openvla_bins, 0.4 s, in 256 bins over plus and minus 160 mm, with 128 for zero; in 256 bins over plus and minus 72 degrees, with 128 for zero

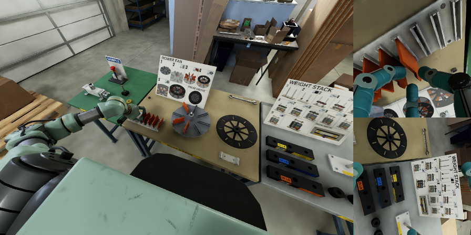R 548 33 267, -4 -8 100, 85 -53 -1, 142, tips 0 -82 147, 71 41 147, -71 41 147. L -233 -20 774, 21 13 97, -92 -32 24, 21, tips 0 18 147, 16 -9 147, -16 -9 147. Base. Head 19 52. Camera 677, 0 -61 -79

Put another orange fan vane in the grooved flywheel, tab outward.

128 128 128 128 128 128 255 128 128 128 128 128 128 128 128 128 128 135 139 128 128 128 8 128 122 128 123 131 128 132 131 128 128 128 128 128 128
